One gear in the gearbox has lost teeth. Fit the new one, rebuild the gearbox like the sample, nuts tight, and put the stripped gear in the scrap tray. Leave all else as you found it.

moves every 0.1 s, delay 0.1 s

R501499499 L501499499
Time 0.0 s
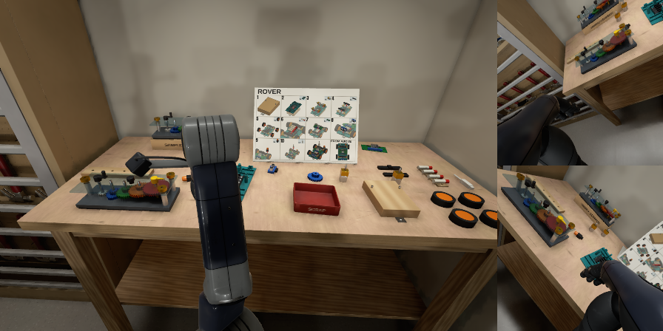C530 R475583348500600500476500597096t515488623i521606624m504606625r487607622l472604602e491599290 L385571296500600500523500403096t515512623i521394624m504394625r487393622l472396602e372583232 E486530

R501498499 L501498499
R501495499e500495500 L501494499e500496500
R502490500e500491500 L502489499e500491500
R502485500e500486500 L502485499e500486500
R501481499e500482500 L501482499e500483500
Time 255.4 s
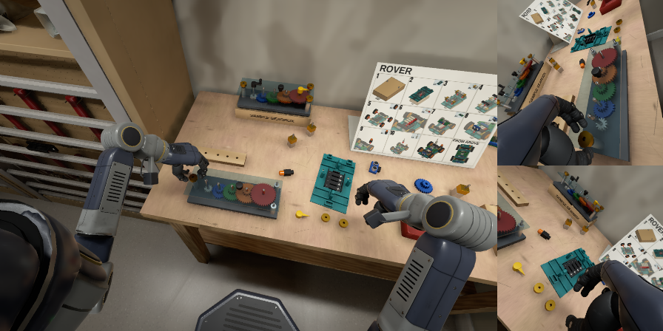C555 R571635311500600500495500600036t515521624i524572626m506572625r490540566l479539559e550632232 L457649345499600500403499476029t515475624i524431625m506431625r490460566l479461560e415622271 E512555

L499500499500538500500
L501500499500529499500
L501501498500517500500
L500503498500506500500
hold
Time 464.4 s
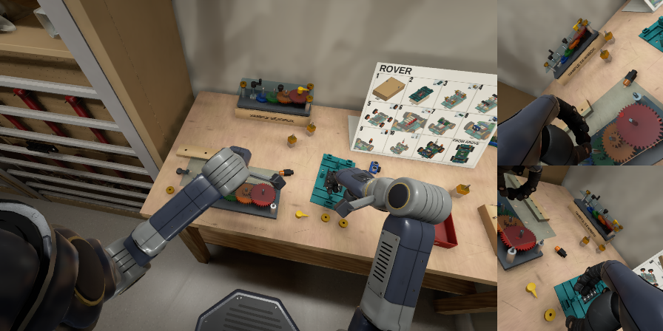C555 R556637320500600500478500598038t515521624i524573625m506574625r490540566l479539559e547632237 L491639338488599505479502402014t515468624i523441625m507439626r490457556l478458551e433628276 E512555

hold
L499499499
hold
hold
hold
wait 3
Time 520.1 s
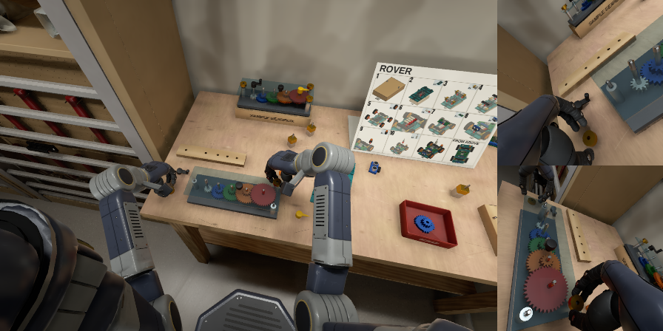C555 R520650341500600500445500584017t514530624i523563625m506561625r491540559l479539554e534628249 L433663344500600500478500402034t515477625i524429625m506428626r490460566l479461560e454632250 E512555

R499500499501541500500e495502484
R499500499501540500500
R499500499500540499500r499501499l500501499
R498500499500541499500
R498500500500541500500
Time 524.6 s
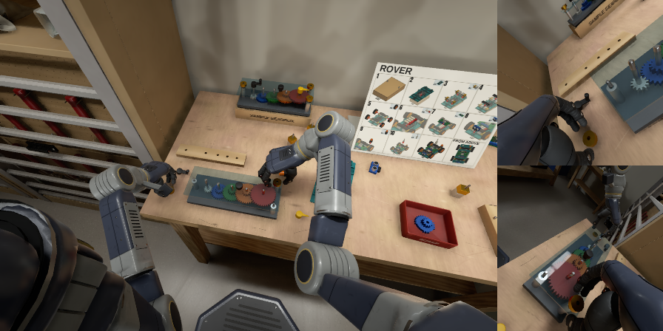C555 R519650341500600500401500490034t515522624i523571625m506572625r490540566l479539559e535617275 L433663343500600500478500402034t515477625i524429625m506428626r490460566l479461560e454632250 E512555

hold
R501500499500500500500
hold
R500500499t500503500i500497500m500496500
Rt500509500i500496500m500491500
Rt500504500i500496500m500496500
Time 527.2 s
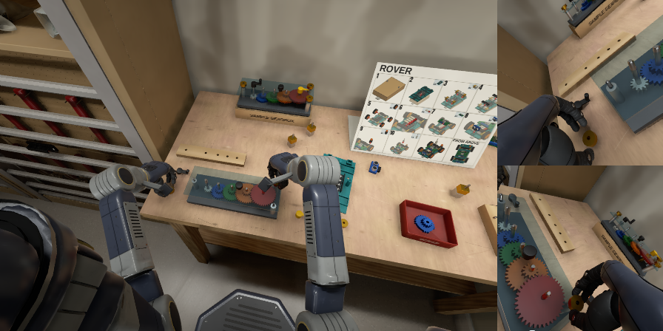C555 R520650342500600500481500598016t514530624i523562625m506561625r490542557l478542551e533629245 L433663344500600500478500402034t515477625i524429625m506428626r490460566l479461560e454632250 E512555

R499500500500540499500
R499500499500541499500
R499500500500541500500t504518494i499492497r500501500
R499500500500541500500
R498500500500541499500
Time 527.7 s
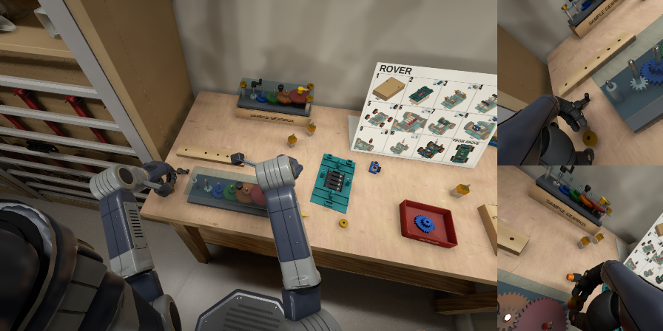C555 R520650342500600500556500583017t514530624i524562625m507561624r490543556l478542551e523625247 L433663344500600500478500402034t515477625i524429625m506428626r490460566l479461560e454632250 E512555

R499500500500541499500t505520493i498491497m499493497
R499500500500541500500m499492497
R499500500500539500500e473474526
R500500500500532500500
R500500500500523500500
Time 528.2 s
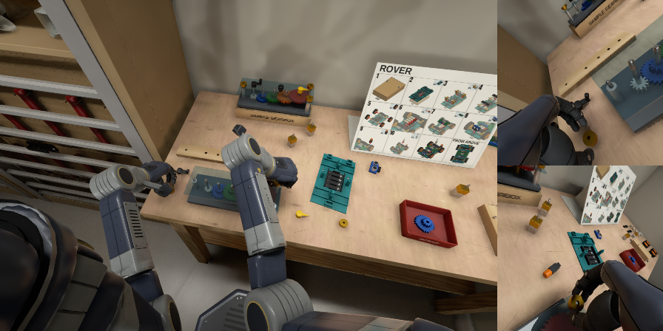C555 R520650341500600501597500525016t514531624i523563625m506561625r490543556l478542551e509614258 L433663344500600500478500402034t515477625i524429625m506428626r490460566l479461560e454632250 E512555

R500500501500512500500
R501500501499504500500
hold
R500500500500500500500
hold
Rt504515496i499492498m500494498
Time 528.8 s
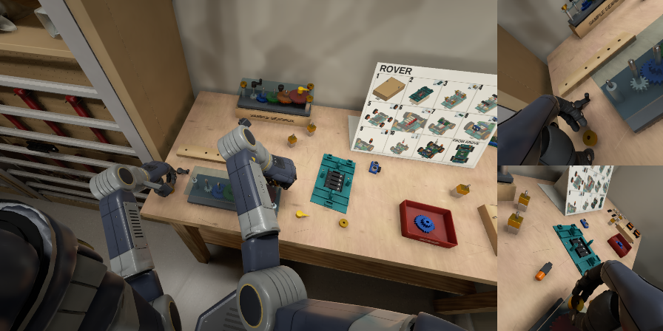C555 R520650341500600500599500514016t514531624i523563625m506561625r490543556l478542551e508611261 L433663344500600500478500402034t515477625i524429625m506428626r490460566l479461560e454632250 E512555

Rt501505499i500497499m500498499
Rt500499500i500501500m500501500
Rt500498500i500502500m500502500
Rt500497500i500503500m500503500
Rt500496500i500504500m500504500
R501499499t501494500i500505500m500508500r500498503l500498504
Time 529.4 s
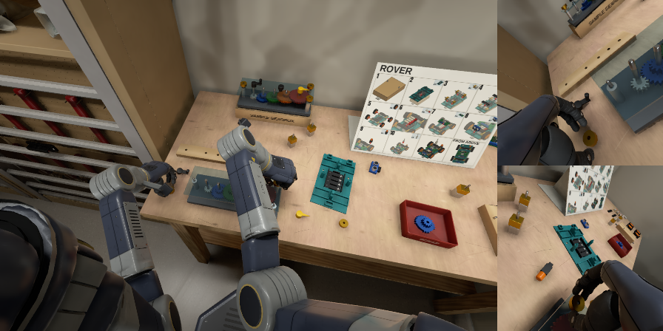C555 R520650341500600500599500514024t514527624i524567625m506565625r490543556l478542551e508611260 L433663344500600500478500402034t515477625i524429625m506428626r490460566l479461560e454632250 E512555

Rt501496500i500504500r500497504l500499503
Rm500504500r500498506l501498506
hold
R501500499500498500500i500501500l500500503
R501500499500489500500r500500502l500500502
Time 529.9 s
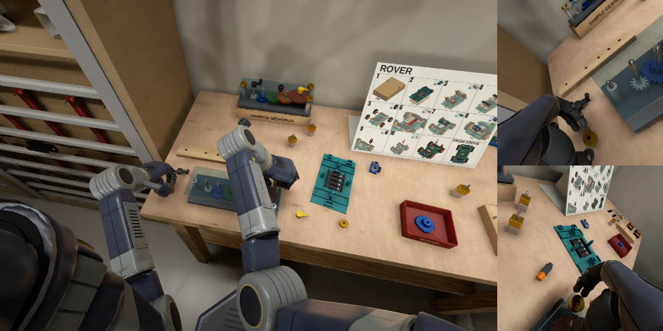C555 R520650341500600500599500515033t515523624i524571625m506572625r490540563l479539557e508611260 L433663344500600500478500402034t515477625i524429625m506428626r490460566l479461560e454632250 E512555

R500499499500478500500m501500500r500500502
R501499499500465500500r500500502
R501499499500454500500r500500502l501500501
R501499499500450500500
R501499499500449500500l500500501
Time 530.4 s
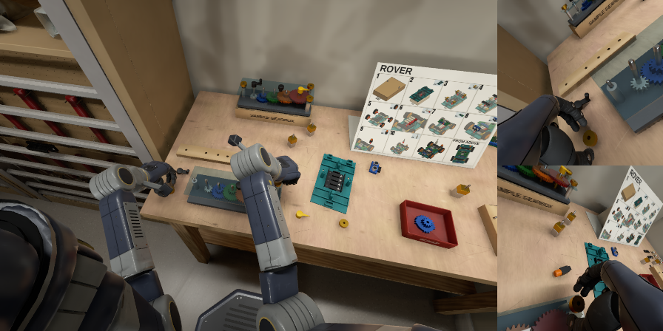C555 R520650342501600500565500576034t515523624i524571625m507572625r490540566l479539559e520623248 L433663344500600500478500402034t515477625i524429625m506428626r490460566l479461560e454632250 E512555

R500500499500449501500e530515484
R501500499500449501500
R501499499500450501500
R501500498500450501500
R501500499500449501500
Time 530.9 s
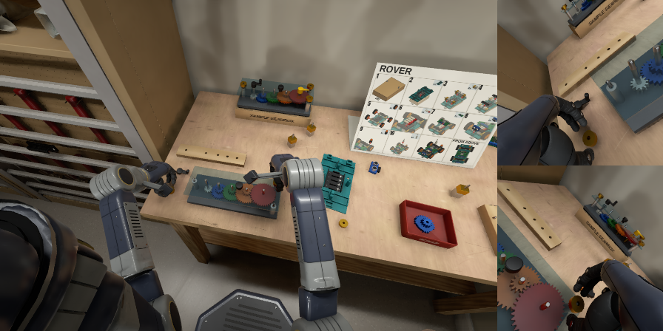C555 R520650341501600499473501596034t515523624i524571625m507572625r490540566l479539560e533629246 L433663344500600500478500402034t515477625i524429625m506428626r490460566l479461560e454632250 E512555

R501500500500449501500e497493529
R500500499500449501500
R501499499500449501500
R501499500500449500500
R501499500500451500500e504479544
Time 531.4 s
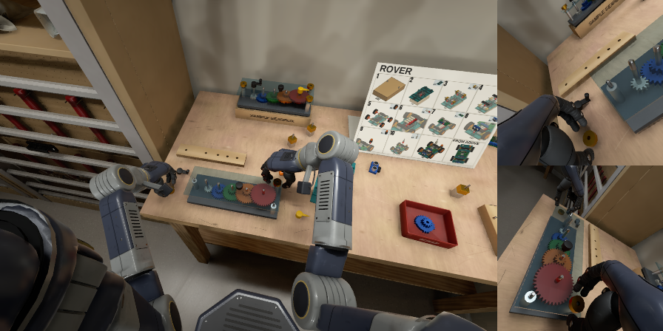C555 R519651341501600500405501531034t515523624i524571625m507572625r490540566l479539560e533622265 L433663344500600500478500402034t515477625i524429625m506428626r490460566l479461560e454632250 E512555

R502499499500460501500
R501499499500472501500
R501499499500485500500
hold
hold
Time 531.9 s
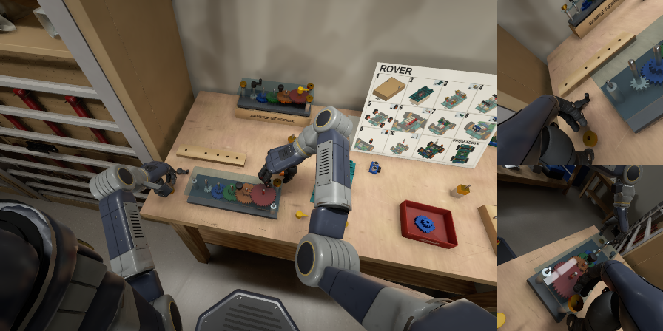C555 R520650341500600500401500486034t515523624i524571625m507572625r490540566l479539560e535616276 L433663343500600500478500402034t515477625i524429625m506428626r490460566l479461560e454632250 E512555

hold
Rt500504500i500496500m500496500
hold
Ri500496500m500496500
Rt500503500i500496500m500496500
Ri500496500m500496500
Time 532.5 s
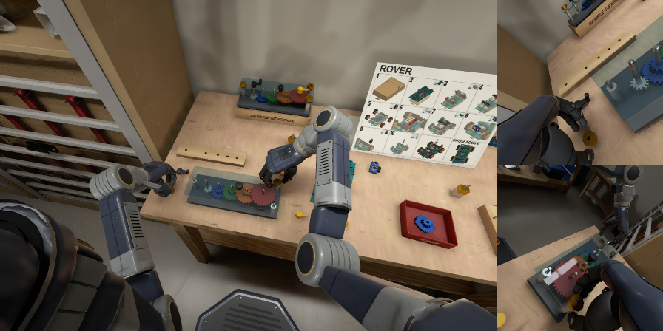C555 R520650341500600500401500486026t515526624i524567625m507567625r490540566l479539560e535616276 L433663343500600500478500402034t515477625i524429625m506428626r490460566l479461560e454632250 E512555

Rt500503500i500496500m500496500
Rt500503500
Rt500499500i499500500m499500500
Rt501507499i499497499m499497499r500500499l500500499
Rt502515496i499493498m499493497r500500497l501500497
Rt502520494i499490497m500491497
Ri499490497m500492497r500500497l501501497
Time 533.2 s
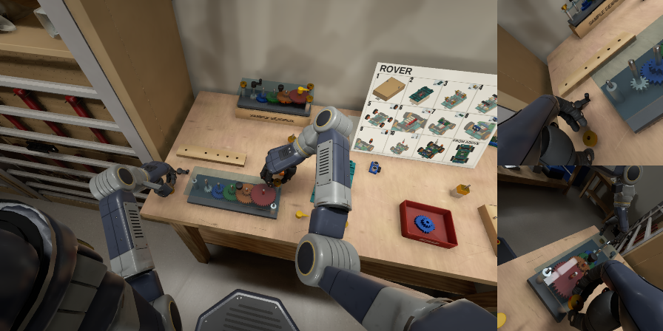C555 R520650341500600500401500486018t515530624i523564625m506562624r490540564l479539558e535616276 L433663343500600500478500402034t515477625i524429625m506428626r490460566l479461560e454632250 E512555

R500499498500505500500t502519494i499488497m500491497r500500497l501500498
R500499498500513500500t502516495i499490497m500493497l500500498
R500499498500523500500t502513496i499492498m500494498r500500497l500500498
R500499499500533500500t503513496l500500498
R500499499500539500500t504515496r500501497l500501498
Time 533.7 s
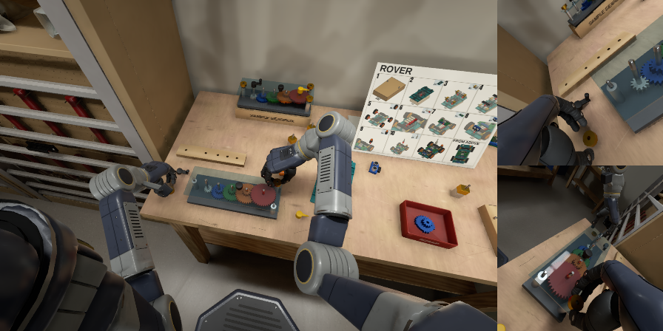C555 R520650341500600500401500513017t514530624i524562625m506562625r490540560l479540554e533621268 L433663343500600500478500402034t515477625i524429625m506428626r490460566l479461560e454632250 E512555

R500500498500540500500t504517495i498491497m500493497l500501498e493514466
R499500498500540500500t504520494i498490497m499492497r500501498
R499500499500541500500t504520493m499491496r500501498l500501499
R499500499501541500500l500501499
R499499499501540500500m500492497r499501499
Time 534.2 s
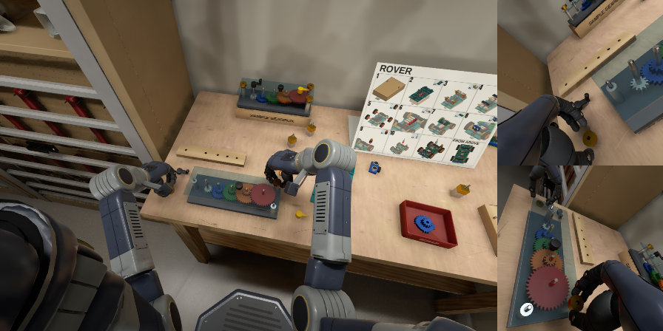C555 R520650341500600500439500579016t514530624i524562625m506561625r490541557l479541552e532628250 L433663344500600500478500402034t515477625i524429625m506428626r490460566l479461560e454632250 E512555

R499499499500540500500
R499500499500540500500t505519494m500493497r499501499e492500487
R499500499500541499500
R498499499500541499500t504517495i498491497m500494497
R498500499500540499500t504516495r500501500
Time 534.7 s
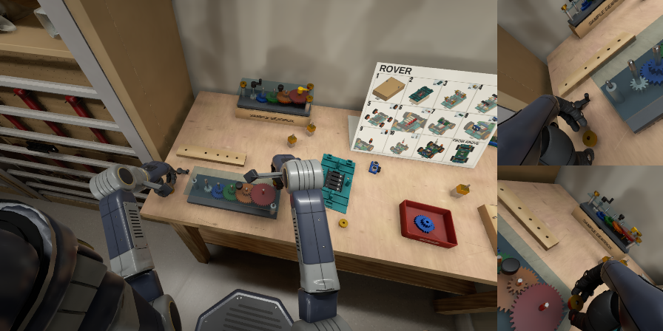C555 R520650342500600500513500599016t514530624i524562625m506561625r489542556l478542551e528628244 L433663344500600500478500402034t515477625i524429625m506428626r490460566l479461560e454632250 E512555

R499500500500540500500t504515496i498492498m500495498
R499500500500541500500i499492497
R498500500500541499500t504517495i499491497m500494498
R498500500499541499500i499492497
R499500500499541500500t505517495
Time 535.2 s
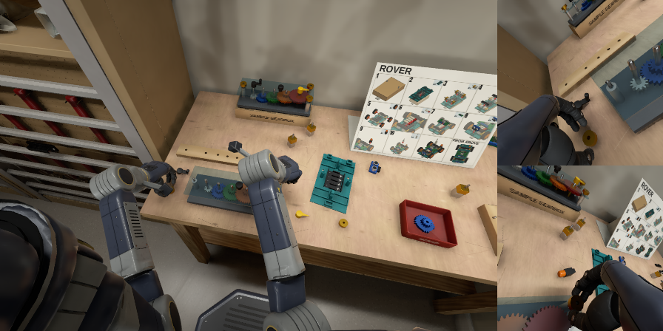C555 R520650341500600501579500561017t514530624i524562625m506561625r490543556l478542551e515620252 L433663344500600500478500402034t515477625i524429625m506428626r490460566l479461560e454632250 E512555

R499499500500536500500e477475525
R499499500500527500500t505519494i498491497m500493497
R500499500500517500500t506520494i498490497m500492497
hold
R500499500499502500500
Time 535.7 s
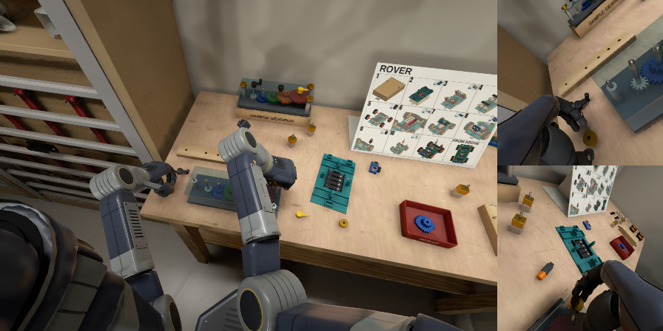C555 R520650341500600501599500514017t514530624i523563625m506561625r490543556l478542551e508611260 L433663344500600500478500402034t515477625i524429625m506428626r490460566l479461560e454632250 E512555

Rt505519494
R500500501t504517494i499490497m499493497
Rt504516495i499491497m499494497
Rt504515495
R500499501500499500500t502508498i499495499m500497499
Rt500501500i499500500m501500500
Rt500499500i500502500m501502500
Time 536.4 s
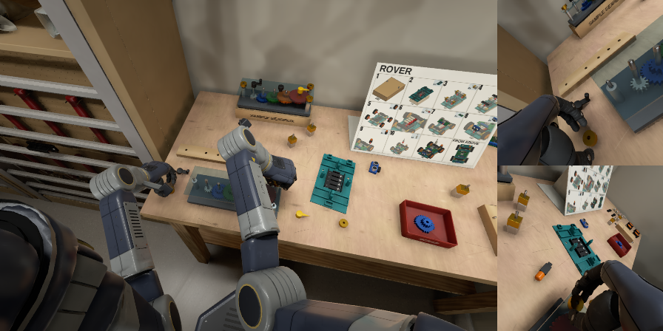C555 R520650341501600500599499514018t515530624i523563625m506561625r490543556l478542551e508611261 L433663344500600500478500402034t515477625i524429625m506428626r490460566l479461560e454632250 E512555

Rt501498500i500503500m500503500
Rt501497500i500504500m500503500
Rt501494500i500506500m500508500r500499502l500499501
Rm500508500r500500504l500499503
Rt500497500m500505500r500499504l500499503
